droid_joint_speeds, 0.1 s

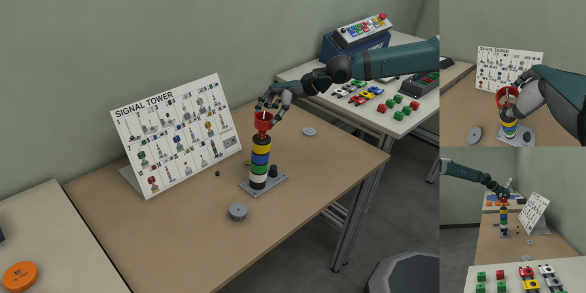R joints 1 27 79 22 55, 782 21 276, 43 48 -76, 74 -67 0, 32, tips 15 14 124, 15 79 125, 6 45 63. Torso joints 480. Base. Camera 750 901 827, 15 -78 -61, -98 -19 1

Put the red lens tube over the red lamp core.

[0.00, 0.04, 0.19, -0.24, 0.00, 0.82, 0.000, 0.000, 0.000, 0.000, 0.000, 0.000, 0.000, 0.000, 0.000, 0.000, 0.000, 0.000, 0.00]
